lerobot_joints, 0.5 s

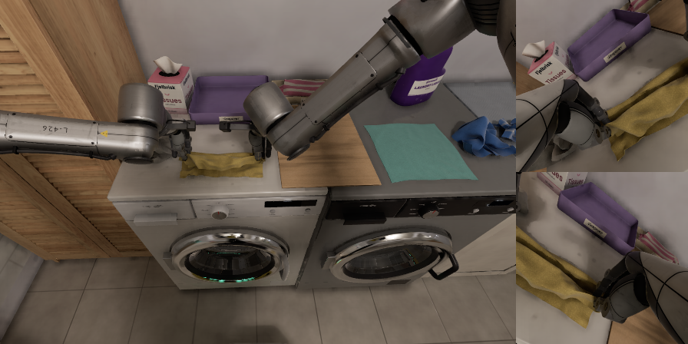R joints 110 32 -125 113 54 -48 123, 620 -1 56, -10 0 -99, 99 0 -10, 0, tips 18 48 132, 25 60 135, 6 59 134, -11 57 131. L joints 74 65 -90 123 46 -65 88, 621 205 57, -10 0 -99, -99 -1 10, 0, tips 18 -46 133, 25 -60 136, 6 -58 134, -11 -54 132. Torso joints 702. Base. Head 0 49. Camera 135 1 547, 66 0 -76, 0 -100 0
{"right_j1.pos": 110.3, "right_j2.pos": 31.8, "right_j3.pos": -124.7, "right_j4.pos": 113.4, "right_j5.pos": 54.2, "right_j6.pos": -48.2, "right_j7.pos": 122.9, "right_grip.pos": 0, "right_thumb_x.pos": 18.3, "right_thumb_y.pos": 47.6, "right_thumb_z.pos": 131.8, "right_index_x.pos": 24.8, "right_index_y.pos": 60.5, "right_index_z.pos": 134.9, "right_middle_x.pos": 6.0, "right_middle_y.pos": 59.3, "right_middle_z.pos": 134.2, "right_ring_x.pos": -11.2, "right_ring_y.pos": 56.7, "right_ring_z.pos": 131.1, "left_j1.pos": 74.3, "left_j2.pos": 64.7, "left_j3.pos": -89.5, "left_j4.pos": 122.9, "left_j5.pos": 45.7, "left_j6.pos": -65.3, "left_j7.pos": 88.4, "left_grip.pos": 0, "left_thumb_x.pos": 17.9, "left_thumb_y.pos": -46.3, "left_thumb_z.pos": 133.0, "left_index_x.pos": 24.9, "left_index_y.pos": -60.3, "left_index_z.pos": 135.6, "left_middle_x.pos": 6.0, "left_middle_y.pos": -57.8, "left_middle_z.pos": 134.2, "left_ring_x.pos": -10.9, "left_ring_y.pos": -53.6, "left_ring_z.pos": 131.5, "t1.pos": 701.5, "forward.pos": 0.0, "left.pos": 0.0, "turn_left.pos": 0.0, "pan.pos": 0.0, "tilt.pos": 48.8}

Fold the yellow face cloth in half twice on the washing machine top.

{"right_j1.pos": 110.1, "right_j2.pos": 31.2, "right_j3.pos": -124.1, "right_j4.pos": 115.0, "right_j5.pos": 53.4, "right_j6.pos": -49.8, "right_j7.pos": 125.0, "right_grip.pos": 0, "right_thumb_x.pos": 19.2, "right_thumb_y.pos": 59.4, "right_thumb_z.pos": 126.8, "right_index_x.pos": 23.3, "right_index_y.pos": 51.2, "right_index_z.pos": 131.6, "right_middle_x.pos": 6.0, "right_middle_y.pos": 56.5, "right_middle_z.pos": 133.0, "right_ring_x.pos": -11.2, "right_ring_y.pos": 56.7, "right_ring_z.pos": 131.1, "left_j1.pos": 74.5, "left_j2.pos": 66.8, "left_j3.pos": -90.7, "left_j4.pos": 126.0, "left_j5.pos": 44.7, "left_j6.pos": -65.4, "left_j7.pos": 89.8, "left_grip.pos": 0, "left_thumb_x.pos": 18.9, "left_thumb_y.pos": -62.2, "left_thumb_z.pos": 125.9, "left_index_x.pos": 22.7, "left_index_y.pos": -47.6, "left_index_z.pos": 130.6, "left_middle_x.pos": 6.2, "left_middle_y.pos": -54.9, "left_middle_z.pos": 133.2, "left_ring_x.pos": -10.9, "left_ring_y.pos": -54.1, "left_ring_z.pos": 131.5, "t1.pos": 703.1, "forward.pos": -0.2, "left.pos": 0.0, "turn_left.pos": 0.0, "pan.pos": 0.0, "tilt.pos": 48.8}
